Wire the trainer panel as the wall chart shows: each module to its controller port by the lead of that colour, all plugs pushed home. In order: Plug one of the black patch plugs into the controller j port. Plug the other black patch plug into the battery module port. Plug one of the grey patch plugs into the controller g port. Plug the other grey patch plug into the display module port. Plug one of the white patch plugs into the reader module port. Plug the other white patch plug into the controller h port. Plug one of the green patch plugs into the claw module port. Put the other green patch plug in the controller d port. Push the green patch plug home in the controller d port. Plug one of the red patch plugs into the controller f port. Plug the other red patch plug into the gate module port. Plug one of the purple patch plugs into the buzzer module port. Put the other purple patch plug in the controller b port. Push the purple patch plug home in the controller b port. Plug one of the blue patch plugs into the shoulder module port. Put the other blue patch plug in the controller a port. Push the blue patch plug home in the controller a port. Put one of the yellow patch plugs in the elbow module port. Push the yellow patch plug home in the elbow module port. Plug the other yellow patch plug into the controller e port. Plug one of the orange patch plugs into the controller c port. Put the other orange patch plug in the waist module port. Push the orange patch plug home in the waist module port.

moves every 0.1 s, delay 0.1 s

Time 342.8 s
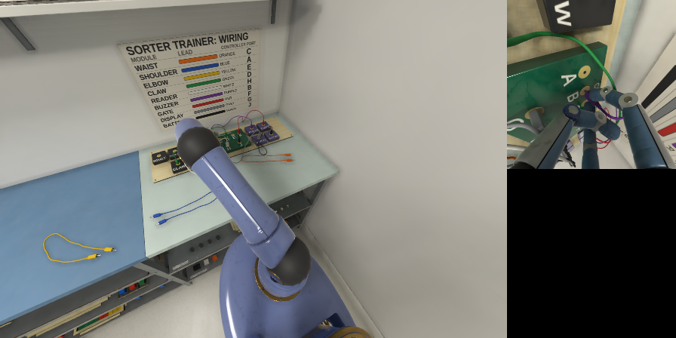C550 R442650430505573568513432572018t500529602i511500642m489503643e469567322

R498508499
R499509499
R500509500
hold
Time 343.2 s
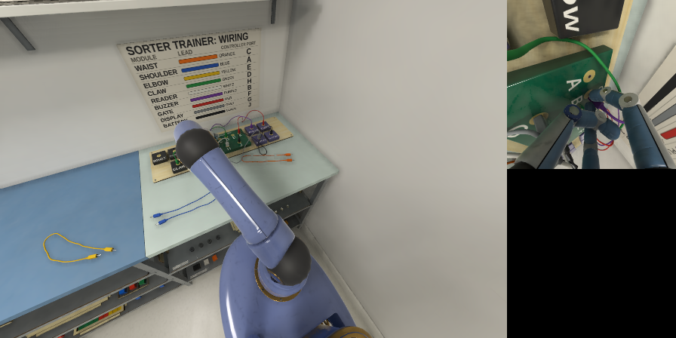C550 R442653429505573568513432572018t500528602i510499642m489504643e468568321

R500505501
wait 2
R500502501
R500499501
hold
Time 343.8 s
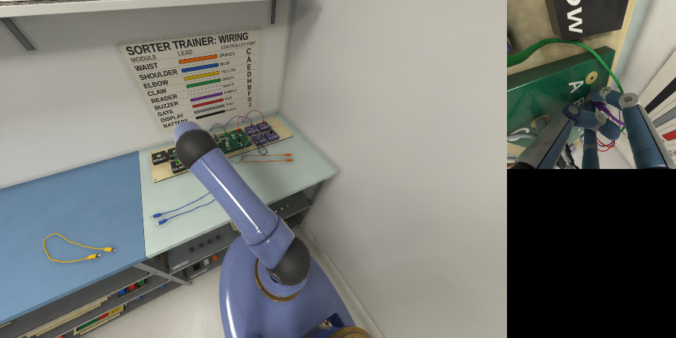C550 R442653429505573568513432572018t500529602i510499642m489503643e468569321

hold
hold
hold
Rt500499497i506504499m494504499
Rt500499498
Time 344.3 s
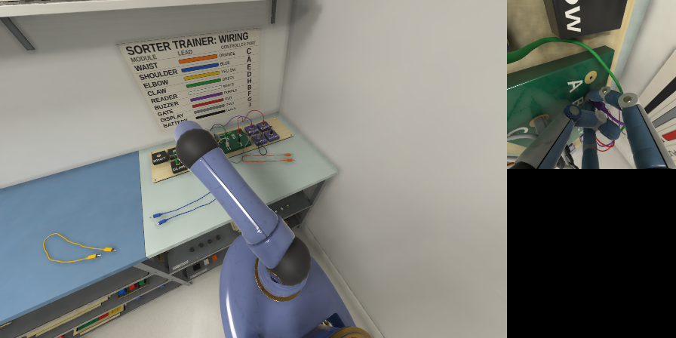C550 R442653429505573568513432572018t500529602i510498642m489502643e468569321

hold
Ri508504500m494503498
Rt500500501i506506504m496504502
Ri501505504m500503503
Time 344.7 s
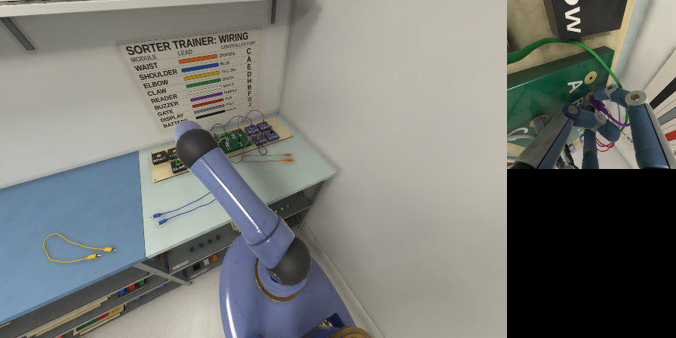C550 R442653429505573568513432572027t500528600i517503641m482506641e468569321

Rt500501502i497504503m504501502
Ri497503502m504500502
Rt500500498i499502502m502500502
Rm500501503
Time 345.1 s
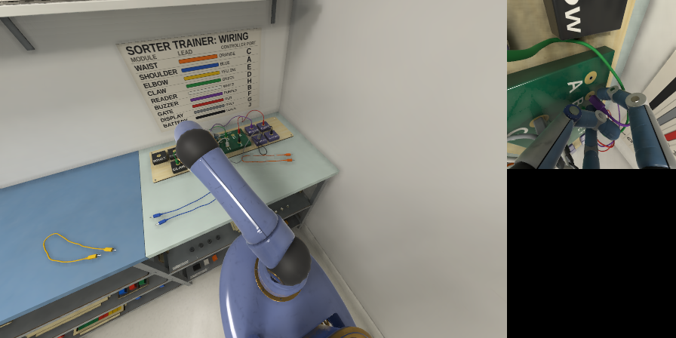C550 R442653429505573568513432572028t500528600i517509646m484509646e468569321

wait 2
R501495500
R501491501t500500501
R501489501t500500502
R500489501
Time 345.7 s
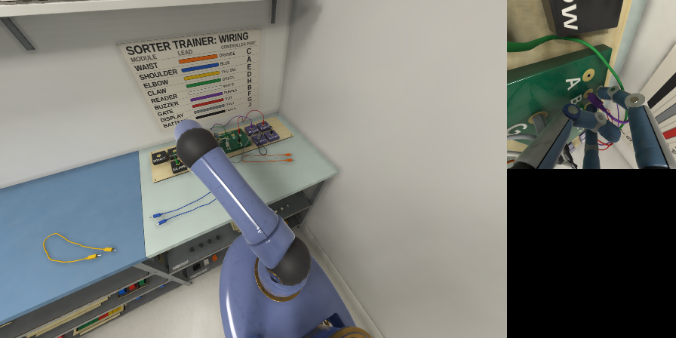C550 R442651429505573568513432572028t500528599i517509646m484509647e469568321

R500492501t500500502
hold
hold
R500500500
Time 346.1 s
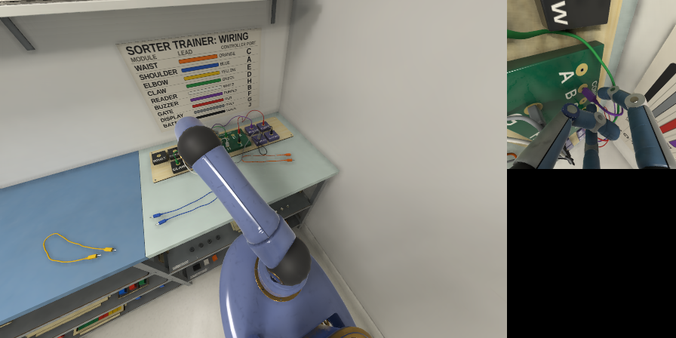C550 R442648429505573568513432572028t500528602i517509646m484509647e470566321

Ri494497501m506496501
Ri487493493m513492493
Ri487493493m513492493
Ri487493492m513493492
Ri487493492m514495492
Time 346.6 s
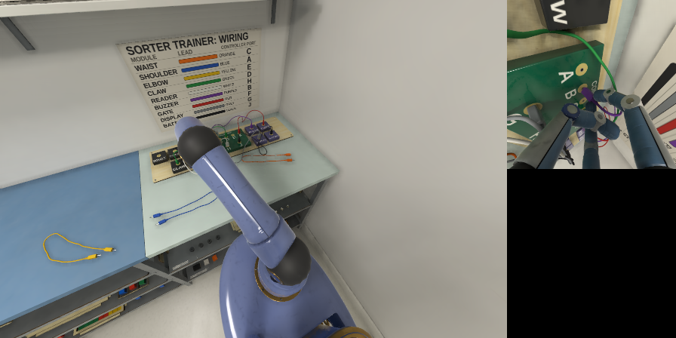C550 R442648430505573568513432572019t500528602i511506644m489505645e470566321

Ri487494492m515496492
hold
Rt500500498i487495492
Rt500500497m514497492
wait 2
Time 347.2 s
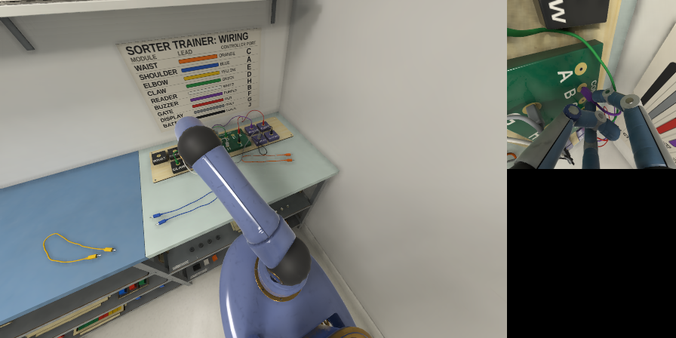C550 R442648430505573568513432572017t500528600i510504643m490504644e470566321

hold
R500501501
R500501503
R500503503
R500505502
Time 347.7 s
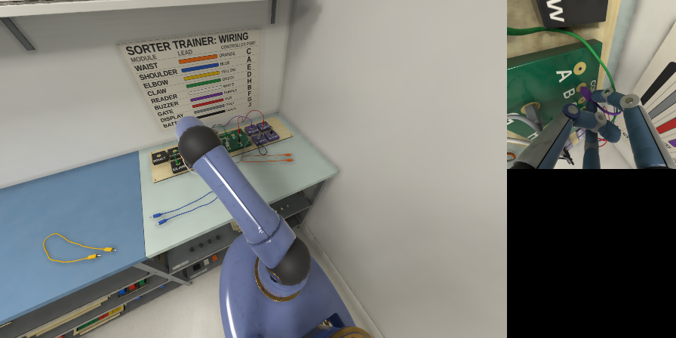C550 R442648430505573568513432572016t500528599i510503643m492504643e470567322

hold
R500505500
R500505500t500499499
hold
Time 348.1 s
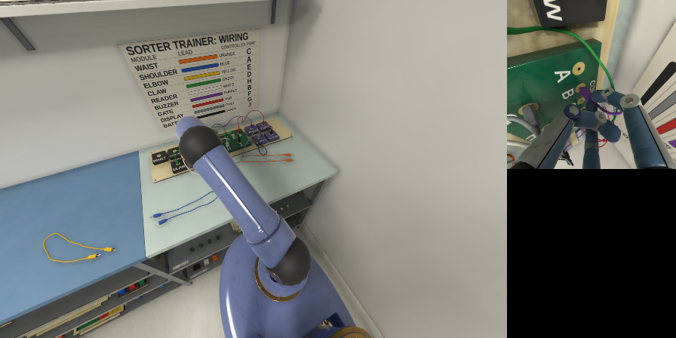C550 R442648431505573568513432572016t500528599i510503643m492505643e470567322

hold
R500507500t500500501
R500509500
R500510499
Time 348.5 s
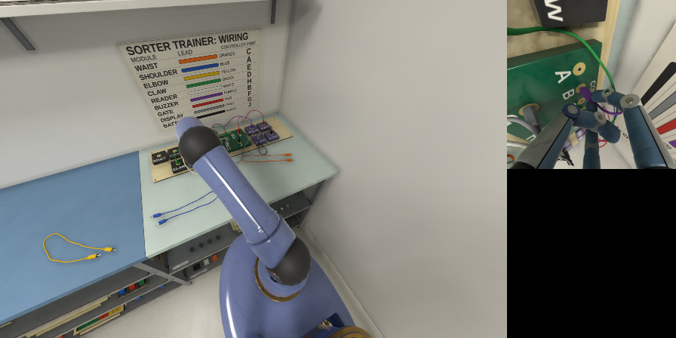C550 R442649431505573568513432572015t500527599i510503643m492505643e470567322

R501509499
R501509500
hold
hold
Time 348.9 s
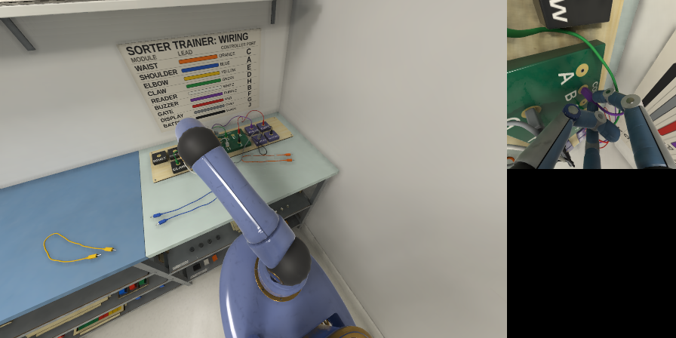C550 R442650431505573569513431572016t500527599i510505643m493507643e469568322

R500501501
R500495502
R500495502
hold
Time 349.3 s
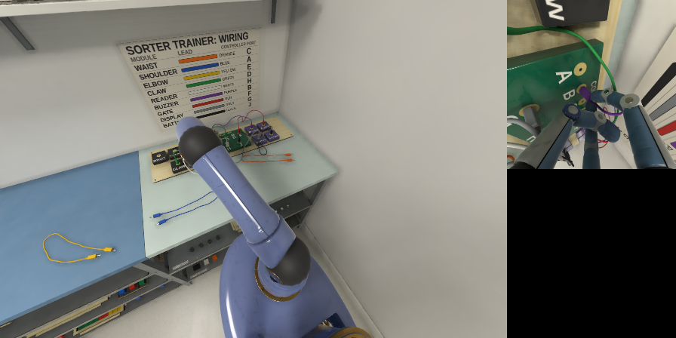C550 R443649431505573568513432572014t500527599i509502642m492503642e470567322

hold
Rt500501501m512499494
R500498499t500501502i506504500m494504500
Rt500501502i506504499
Ri506504499m494504499
Rt500499498i508505501m492505501
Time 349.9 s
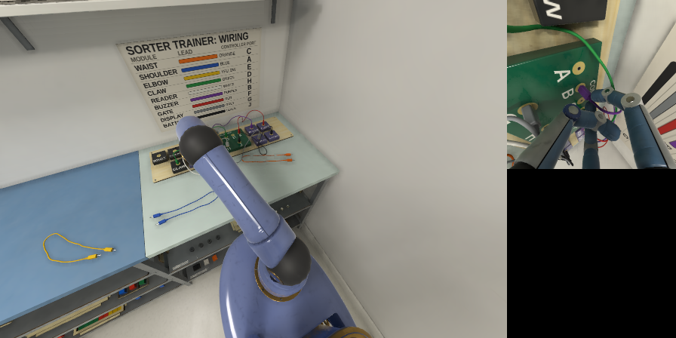C550 R443648431505573568513432572021t500528601i513503641m488505642e471567322

Ri504504504m496503503
Ri499502503m499501503
Ri496501502m502500502
Ri497501502m502500502
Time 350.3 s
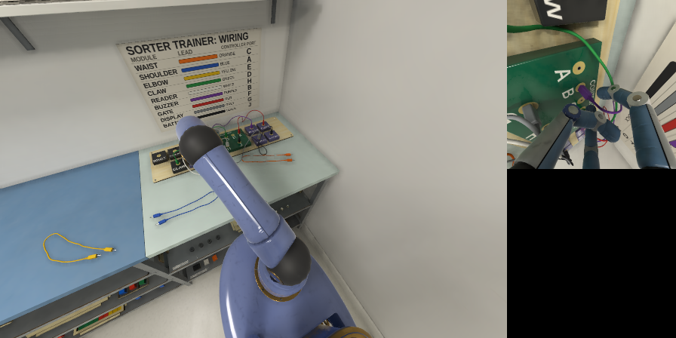C550 R443648431505573568513432572028t500527599i518508644m483509644e471567322

Rt500500501i499501502
Rt500501501
Rt500501502
Rt500501502
hold
R500498499t500500501
R499489491
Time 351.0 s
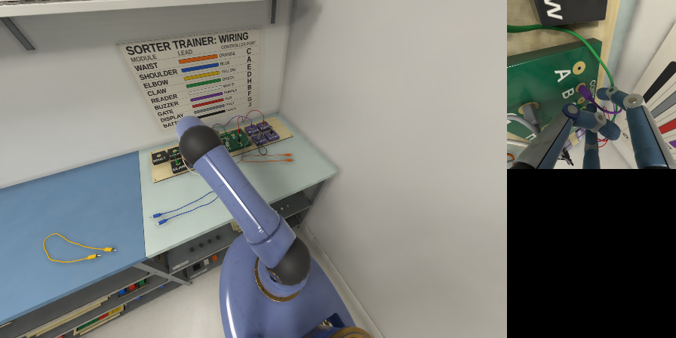C550 R443648431505573568513432572026t500529602i515509646m485509646e471567322

R498480480
R496472469499500500500
R493471462497502500500e510472474
R493475458492505501500
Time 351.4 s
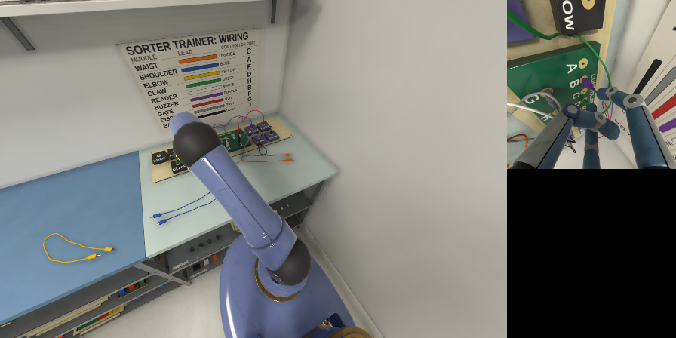C550 R441639421505574568513432573026t500528602i515509646m485509646e472560315

R493482458487508501500
R493488462484509502500
R493492467483510503500
R494494469483510504500
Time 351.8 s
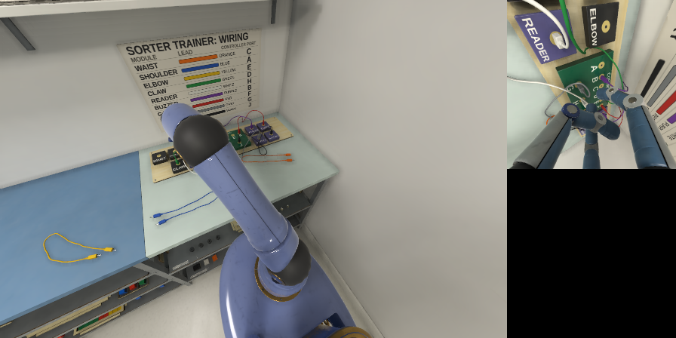C550 R439633404509584553522446581026t500528602i515509646m485509646e477552309

R494495469483510504500
R494495470483510505500
R494496471483510506500
R494497470483510506500
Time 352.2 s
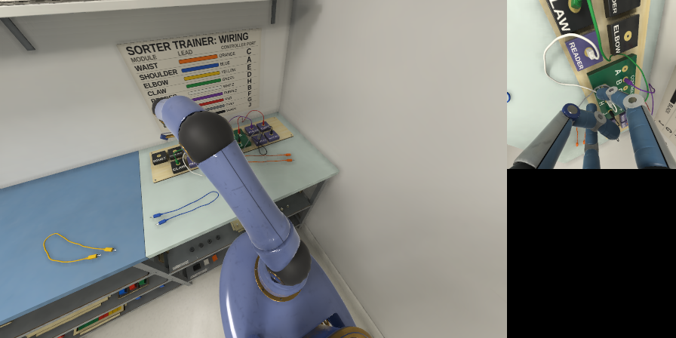C550 R436631391509595531537468587026t500528602i515509646m485509646e479551310

R493498469484510507500
R493500468484510508500
R495501468484510508500
R495501468485510509500
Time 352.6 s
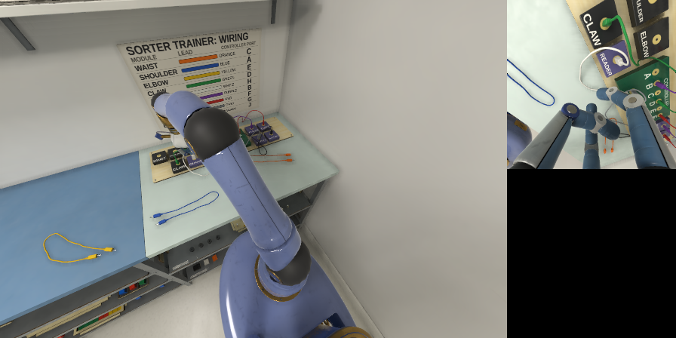C550 R434631377502600509552491585026t500528602i515509646m485509646e482549311

R495500468485510509500
R495500468485509510500
R495501469486509511500
R495502468486510511500
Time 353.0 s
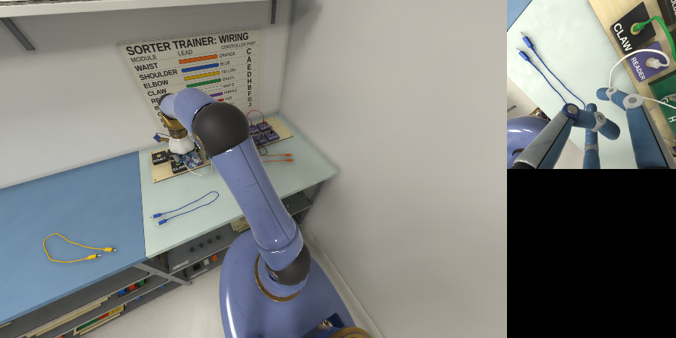C550 R431631363489599489562515577026t500528602i515509646m485509646e487546310

R495502467486510511500
R494504467487509512500
R494506468488509512500
R494507469488510513500
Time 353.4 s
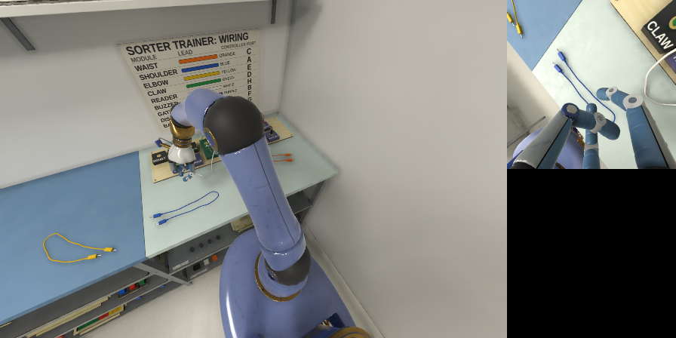C550 R429633349471592475567539563026t500528602i515509646m485509646e493543307

R495508470488510513500
R495510469489509514500
R493514468490509514500
R491522466491509514500
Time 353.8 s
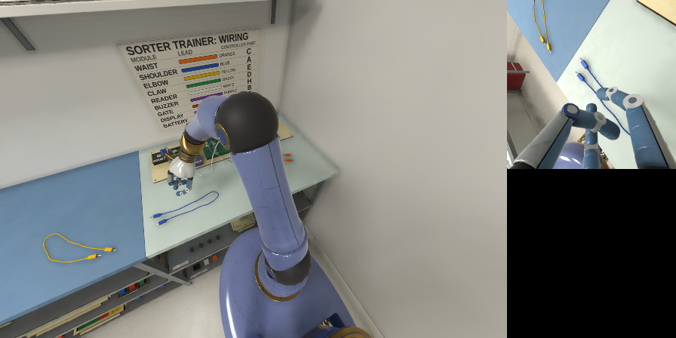C550 R426637336451580467566560546026t500528602i515509646m485509646e498540305

R490528467492508512500
R492529476495505508500
R495526487498503503500
R497516494
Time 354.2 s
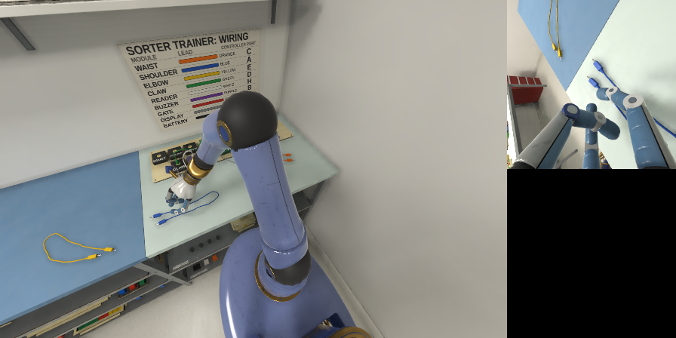C550 R422647324437569465560572534026t500528602i515509646m485509646e498541308

hold
hold
hold
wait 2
R492507495499499501500
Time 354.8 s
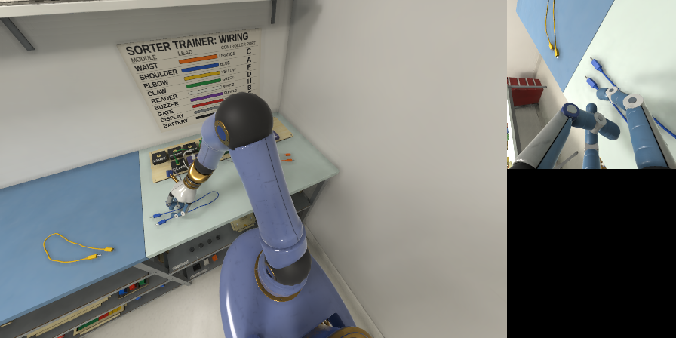C550 R421650323437569465561572534026t500528602i515509646m485509646e496542310

R483514490
R478516488500499501500
R480514488500499501500
R487512491500499501500
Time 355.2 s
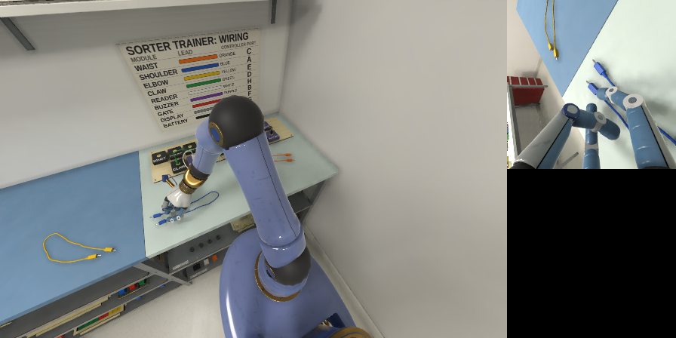C550 R416655320437568464559573534026t500528602i515509646m485509646e492546313

R493511496
R498508500
R499506501
R500504500
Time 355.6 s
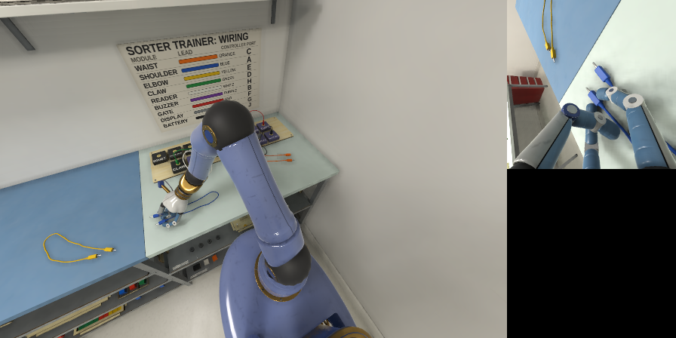C550 R412659317436568463558574534025t500528602i515508646m485508646e489549316

Ri501503501m500503501
Ri501506502m500506502
Ri501509503m499510503
Ri491501500m509502500
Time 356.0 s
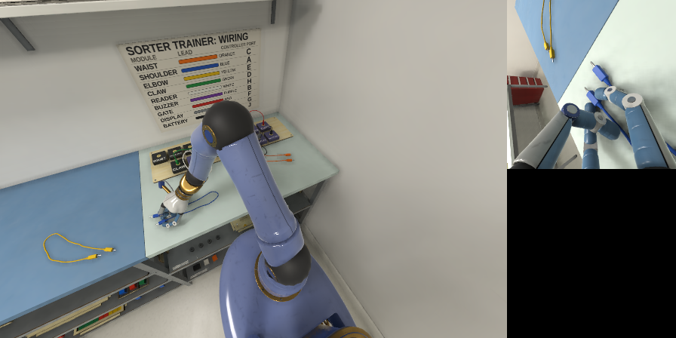C550 R412660318436568463558574534024t500528602i515506646m486506646e488549316

Ri486495492m514495492
Ri487495492m514495492
Ri490498494m510498494
Ri490501496m510501496
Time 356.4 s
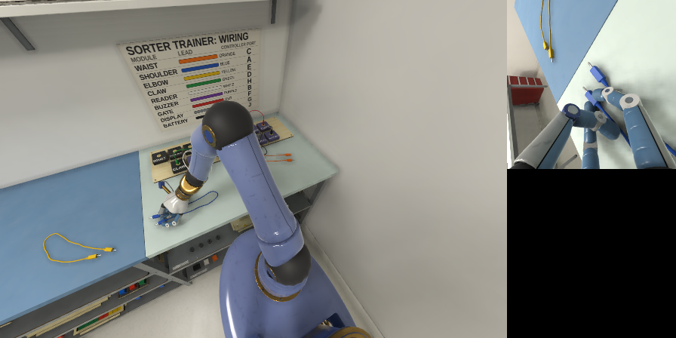C550 R412660317436568463558574534019t500528602i512503644m489503644e488549317

Rm510501496
hold
Rt500500498
Rt500499497
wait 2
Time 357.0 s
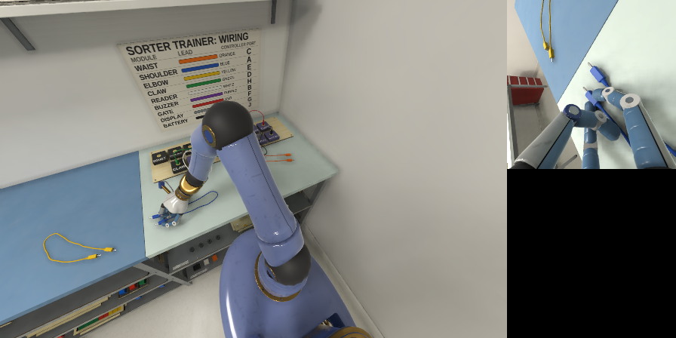C550 R412660317436568463558574534019t500528600i512503644m489504644e488549317

hold
Rt500500501i486495492m514495492
Rt500501501
Rt500501502
Rt500501502i486498493
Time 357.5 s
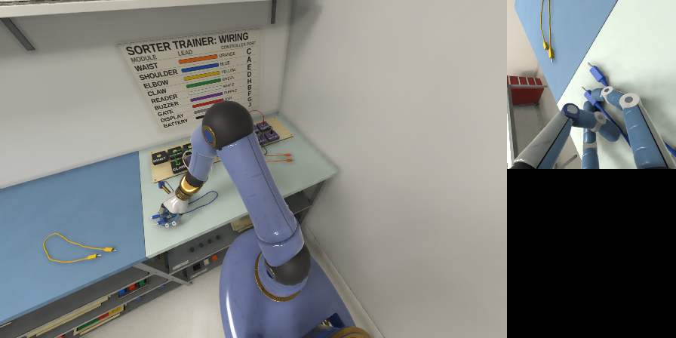C550 R412660317436568463558574534018t500528600i512501644m489502644e488549317

Rm513498493
Rt500499498
hold
hold
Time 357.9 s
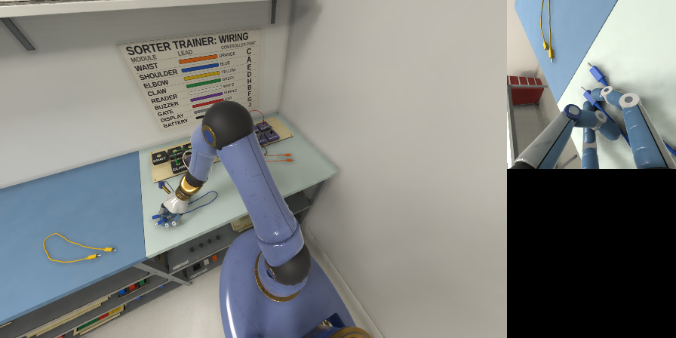C550 R412660317436568463558574534018t500528600i512501644m489501643e488550317

hold
R499487502
R498473506501499499500
R496463513503496495500
R494461520505494491500
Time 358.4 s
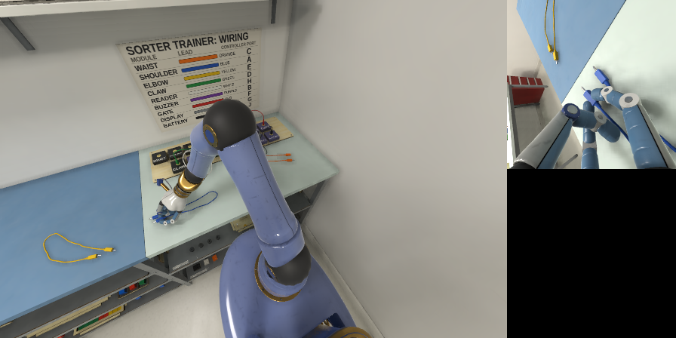C550 R411655319437568463559573535018t500527599i512501644m489501643e490547314

R493465523507492488500
R494470523509491487500
R494475524510491487500
R494478524511491487500
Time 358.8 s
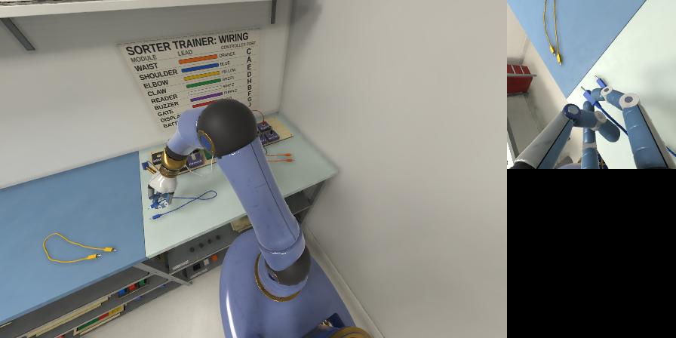C550 R409641327452580465564560548017t500527599i512501644m489501643e489543306

R494481525511490487500
R495483526511490488500
R495485527512491488500
R495486527512491489500
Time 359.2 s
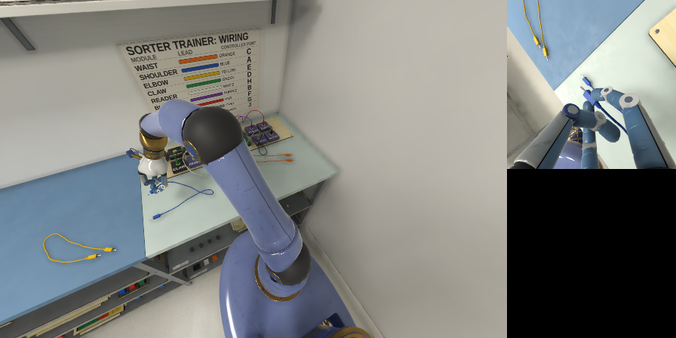C550 R408632338472592473565539565018t500527599i512501644m489501643e483546306

R494488528512490489500
R493490530513490490500
R493492530514491490500
R493492530514491490500
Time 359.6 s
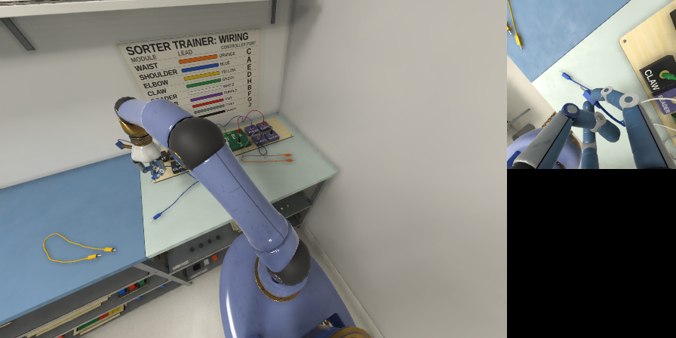C550 R406627351490599487560517578017t500527599i512501644m489501643e474553308

R493494530514490491500
R493496530514490492500
R494497530515491492500
R494497530515490493500
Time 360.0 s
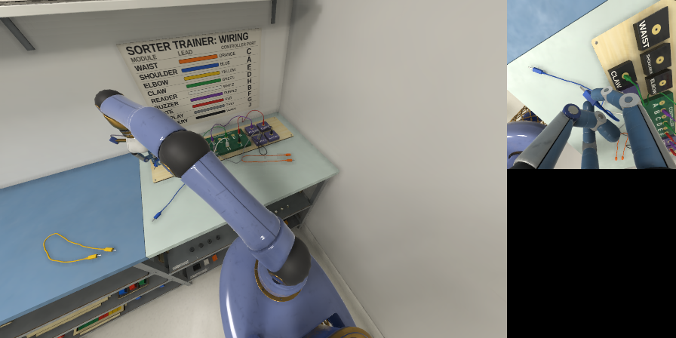C550 R403624364503600506550493587017t500527599i512501644m489501643e466563310

R493497531515490493500
R493498531515490494500
R494501531516490494500
R495503530516490494500
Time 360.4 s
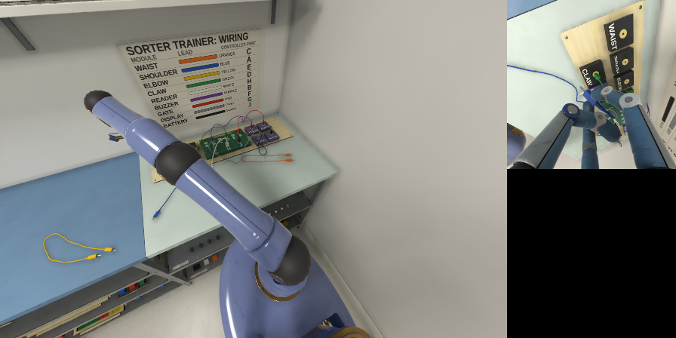C550 R400622379511594531534467588018t500527599i512501644m489501643e458573312

R495504530516491495500
R494506531516490496500
R495508529517490497500
R495511528517490497500
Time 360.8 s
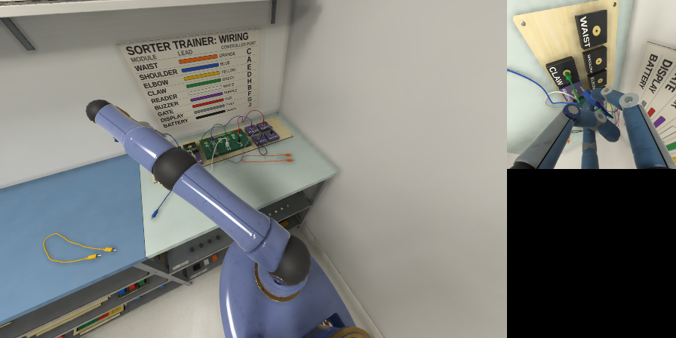C550 R399623391512586550521448583017t500527599i512501644m489501643e456576312

R495515529517490498500
R494521531516490498500
R496532528513492499500
R497542522509494499500
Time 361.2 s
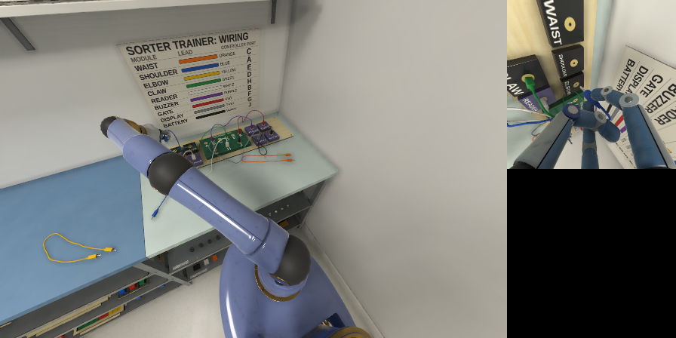C550 R396629404507571570508430571018t500527599i512501644m489501643e454577309

R498539512505497500500
R499529504
R500516500
hold
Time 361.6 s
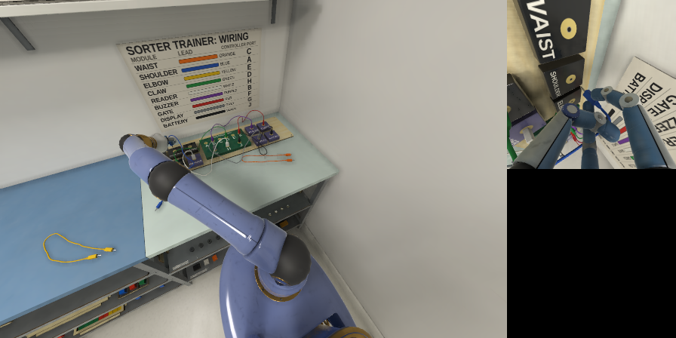C550 R395643410504565576504424565017t500527599i512501644m489501643e451584310

hold
hold
Rt500500499i488498496m512499496
Ri485497492m515497492
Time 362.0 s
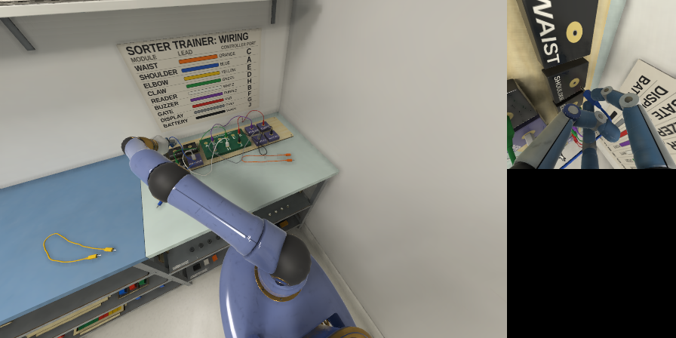C550 R395645410504565576505424565018t500527599i512501644m489501643e451584309

Rt500501500
Rm515497491
Rt500500502
Rt500500502m515499492
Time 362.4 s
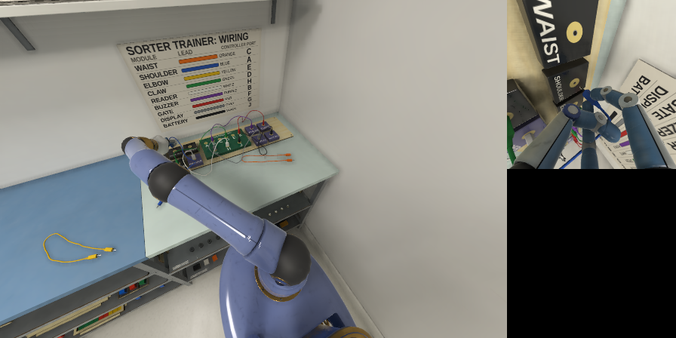C550 R395645410504565576505424565018t500528599i512500643m489499643e451584309

Rt500500502
hold
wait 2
R502504500
R504507499
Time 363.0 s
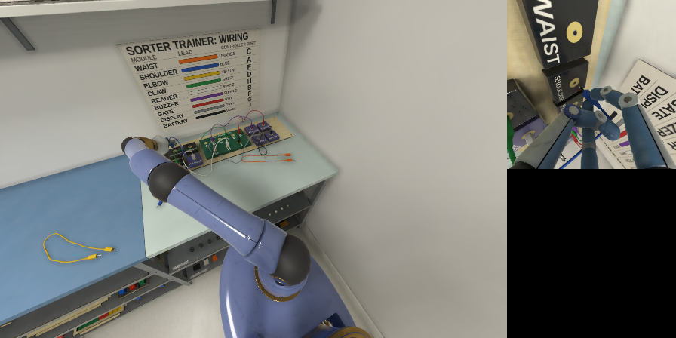C550 R395645410504565576505424565018t500528601i512500643m489499643e451584309

R503506499501500499500
hold
R500500500500500500500
hold
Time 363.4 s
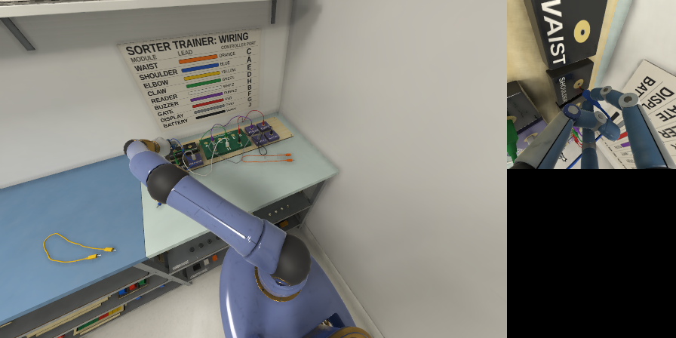C550 R396647410504564577504423564018t500528601i512500643m489499643e450585309

hold
hold
R500500500
R500500501
R499501501
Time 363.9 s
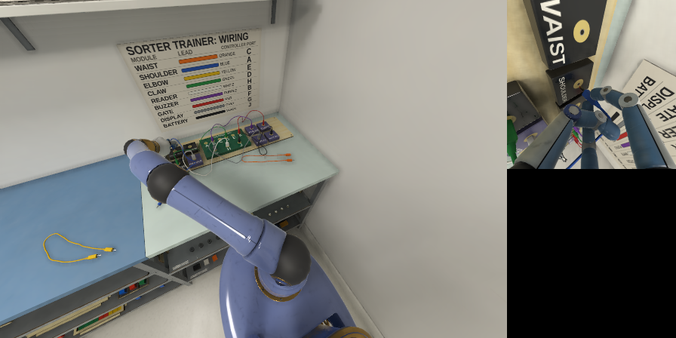C550 R396647410504564576504423564018t500528601i512500643m489499643e450584309

R499502501
R500504500
R500504499
R500504499
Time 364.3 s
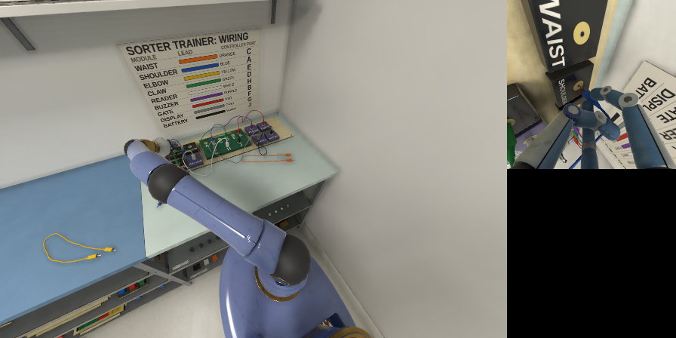C550 R396648410504564576504423564018t500528601i512500643m489499643e450585309

R500504499
hold
hold
hold
